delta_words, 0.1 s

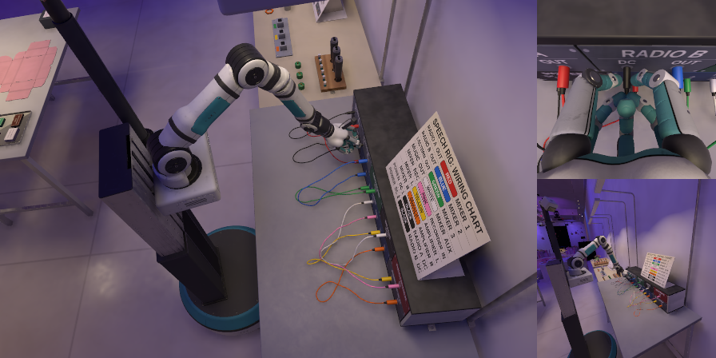R 187 1247 925, 66 75 4, -57 53 -63, 21, tips 0 -24 147, 23 -8 147, 1 10 142, 12 -17 93, -10 2 142. Base. Camera 2225, -11 84 53, 99 13 0

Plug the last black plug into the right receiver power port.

R left 2 near 1 tipright 1 close 4t500500500i500500500m496486492r500500500l514499492 B500500500
